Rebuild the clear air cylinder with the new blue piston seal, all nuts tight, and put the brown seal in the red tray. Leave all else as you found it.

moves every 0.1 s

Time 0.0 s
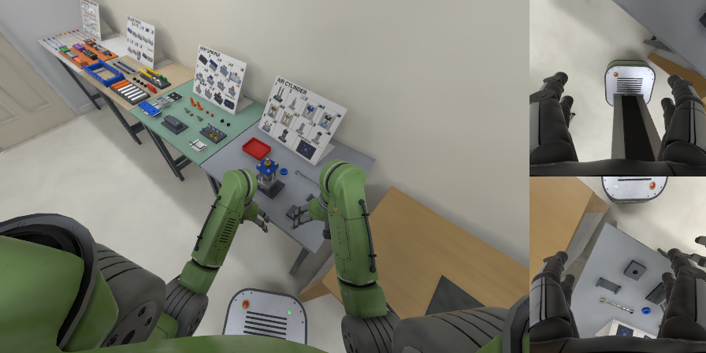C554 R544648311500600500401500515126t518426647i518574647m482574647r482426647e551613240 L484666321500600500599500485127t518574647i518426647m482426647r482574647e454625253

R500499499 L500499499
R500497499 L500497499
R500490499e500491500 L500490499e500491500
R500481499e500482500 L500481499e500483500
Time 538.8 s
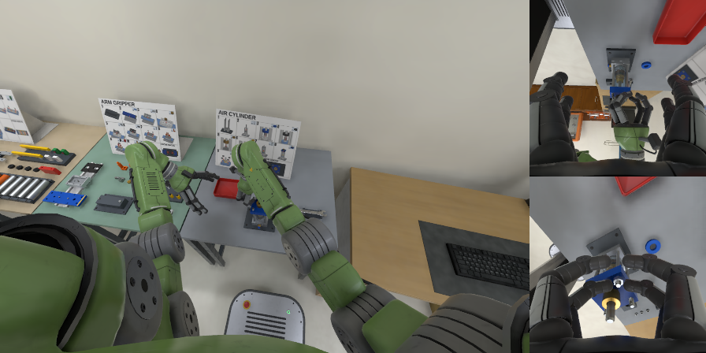C554 R488671350500600500557500582013t518485630i518514630m482516630r482485631e526609282 L447658345564576490515500599127t518574647i518426647m482426647r482574647e440612281

hold
R502500500500510500500m500499500
R504500502500529501500
R506499503500543501500
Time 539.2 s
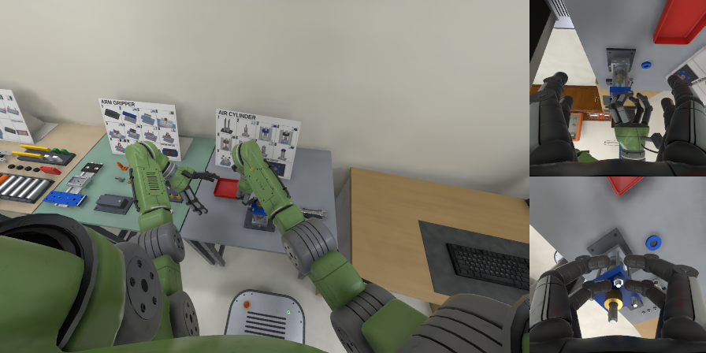C554 R488671350500600500565500576015t518484631i518515631m482516630r482484630e526610283 L447658345564576490515500599127t518574647i518426647m482426647r482574647e440612282

R508499503500548500500
R508499501500549500500
R508499500501549500500
R507499499501538500500
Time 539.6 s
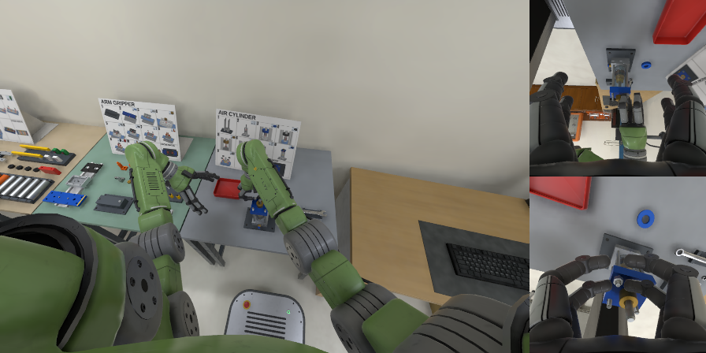C554 R492671351500600500600500509015t518484631i518515631m482515630r482484630e528613282 L447658345564576490515500599127t518574647i518426647m482426647r482574647e440612281

R504499499500519500500
hold
hold
R501499499500500500500t500503500i500497500m500498500r500502500
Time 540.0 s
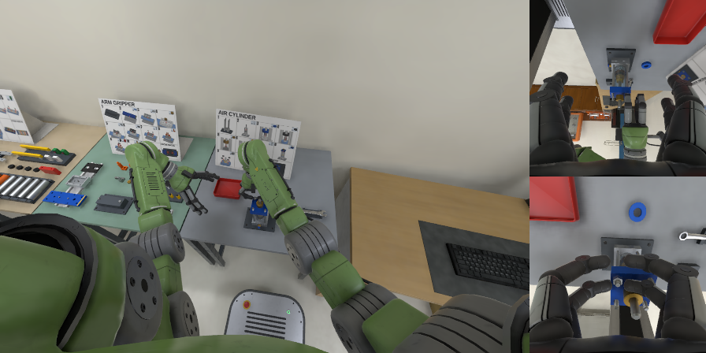C554 R492671352500600500600500492015t518484631i518515631m482515630r482484630e528613283 L447658345564576490515500599127t518574647i518426647m482426647r482574647e440612282

R501499499t500505500i500495500m500495500r500505500
Rt500505500i500495500
Rt500504500i500495500m500495500r500505500
Rt500503500i500495500m500495500r500505500
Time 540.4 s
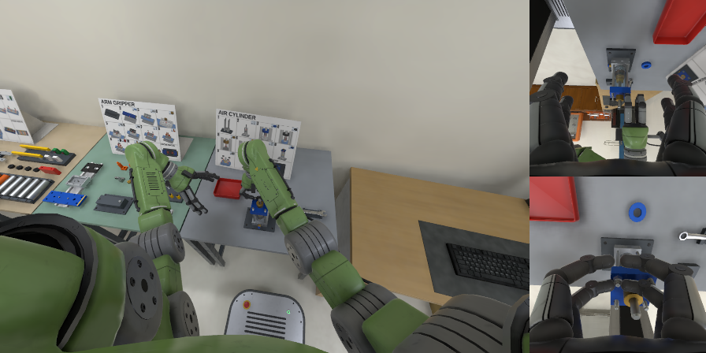C554 R492671352500600500600500492005t518489631i518511631m482512630r482488631e528613283 L447658345564576490515500599127t518574647i518426647m482426647r482574647e440612281

Rt500503500i500495500m500501500r500500499
Rt500504500i500495500m500500499r500500499
Rt500504500
Rt500501499i500497498m500495498r500505498
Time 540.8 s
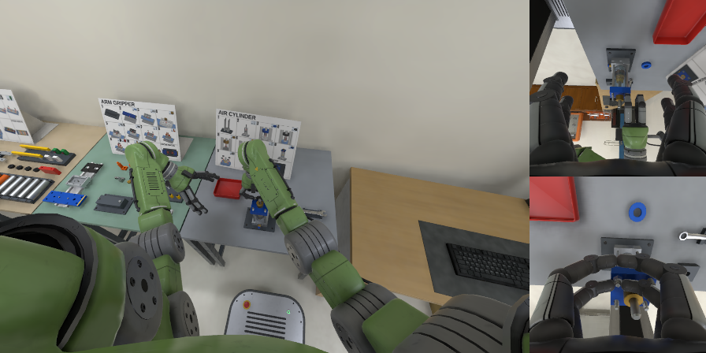C554 R492671352500600500600500492000t518493630i518505630m482512631r482488631e528613283 L447658345564576490515500599127t518574647i518426647m482426647r482574647e440612281

Rt500507494i500487490m500485492r500515492
Rt500514488i500477481m500475483r500524483
Rt500519484i500472474m500469474r500531474
R500499499500497500500t500518485
R497499498500481500500i500473476
R495499498500463500500
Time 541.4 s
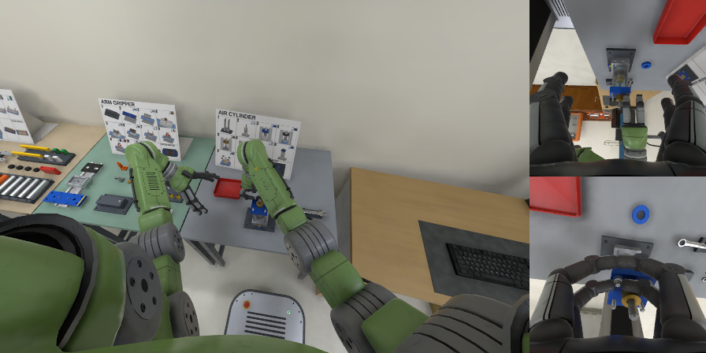C554 R492671352500600500600500509000t518495629i518504629m482512631r482488631e527613283 L447658345564576490515500599127t518574647i518426647m482426647r482574647e440612281

R493499497500453500500
R493499496500451500500
R494499494500451500500
R495499494500455500500
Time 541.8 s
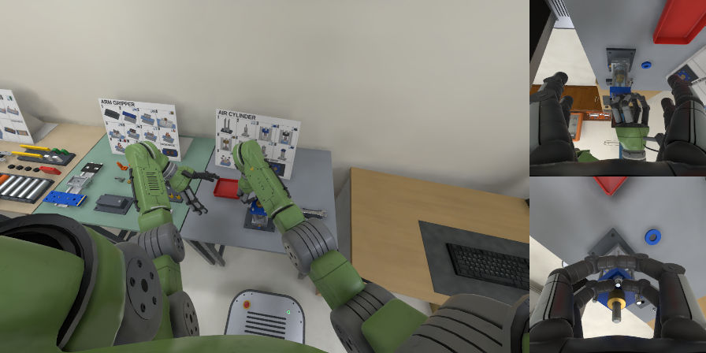C554 R489671350500600500570500571000t518494629i518504629m482512631r482488631e526610283 L447658345564576490515500599127t518574647i518426647m482426647r482574647e440612281

R497499495500471501500m500469473
hold
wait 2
Rt500515487i500476479m500471476r500529476
Rt500506494i500488490m500482487r500518487
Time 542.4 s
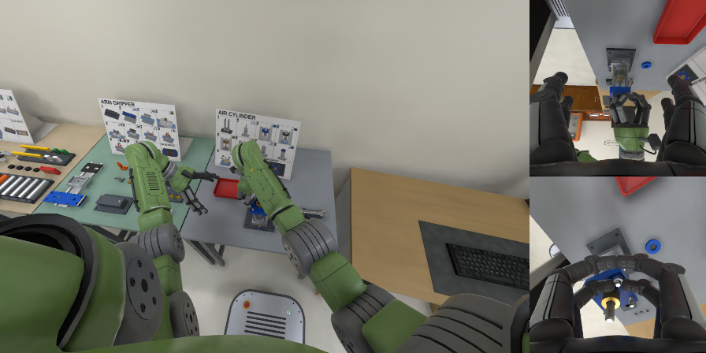C554 R488671350500600500556500583000t518494629i518504629m482512631r482488631e526609282 L447658345564576490515500599127t518574647i518426647m482426647r482574647e440612281

Rt500494500i500505499m500498497r500502497
Rt500490502i500511502m500504500r500496500
Rm500504499
Ri500508502m500504500r500495501
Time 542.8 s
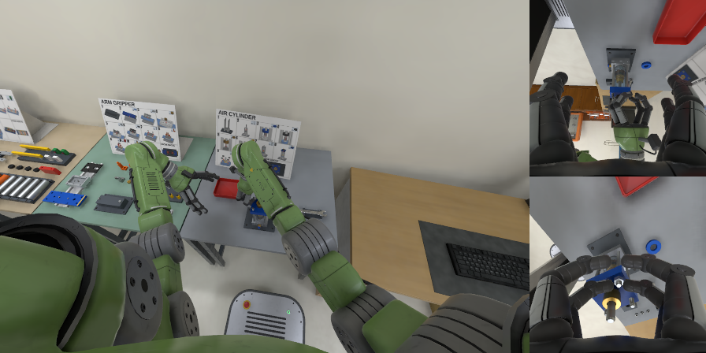C554 R488671350499600500557500582012t518485630i518513630m482515630r482486631e526609282 L447658345564576490515500599127t518574647i518426647m482426647r482574647e440612281

Rm500502500r500498500
R502500499
R503500500500510500500
R505500502500529500500
